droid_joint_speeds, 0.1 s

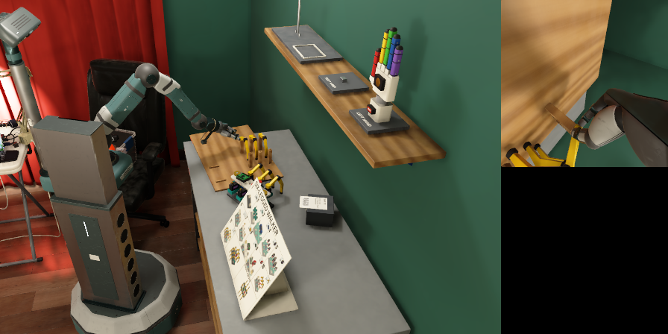R joints 45 41 107 -29 -86, 504 -493 103, 5 -90 -43, 95 17 -25, 1, tips 19 35 124, 16 57 126, 7 45 63. Torso joints 602. Base. Camera -1314 -980 1258, 79 19 -58, 23 -97 0

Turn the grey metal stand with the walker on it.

[0.00, 0.00, 0.00, 0.00, 0.00, 0.97, -0.003, -0.032, 0.005, -0.010, 0.036, 0.005, 0.000, 0.000, 0.000, 0.000, 0.000, 0.000, 0.00]
